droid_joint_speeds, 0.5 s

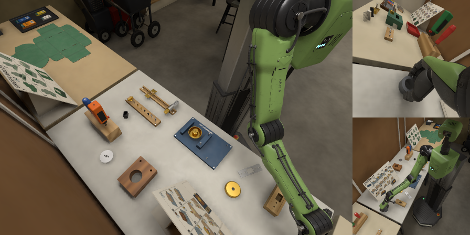R joints 24 1 59 -47 1, 619 -164 23, 0 0 -100, 100 -2 0, 38, tips 15 15 124, 24 70 125, 6 67 125, -10 40 63. Torso joints 884. Base. Camera 404 -555 806, -51 19 -84, 34 94 1

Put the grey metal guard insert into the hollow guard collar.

[-0.21, 0.00, 0.45, -0.18, 0.02, 0.76, 0.000, -0.004, 0.001, 0.001, 0.002, 0.002, 0.000, 0.000, 0.000, 0.000, 0.001, -0.006, 0.000, 0.000, 0.000, 0.000]
